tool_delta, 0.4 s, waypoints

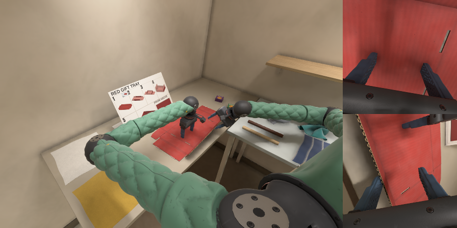R 279 624 805, -50 77 41, -60 -64 48, 66. L 120 686 774, 0 100 0, -68 0 -73, 80. Base. Camera 701, 2 58 82, 100 -3 0

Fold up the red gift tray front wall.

R500490500500500500499 L501500510500500501501 B500500500
